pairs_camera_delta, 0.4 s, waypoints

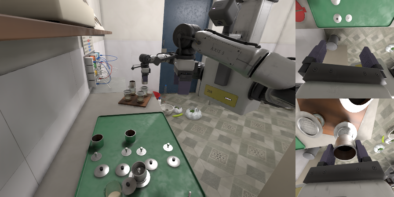R -27 -168 1176, -2 90 43, -17 -42 89, 56. L 126 -48 519, -2 90 43, 4 -43 90, 94. Base. Camera 1329, 2 -90 -43

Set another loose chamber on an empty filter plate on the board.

R: position x=-1 y=+6 z=+4 rotation rx=+0.1 ry=+0.0 rz=+0.0 grip=-9 | L: position x=+0 y=+0 z=+0
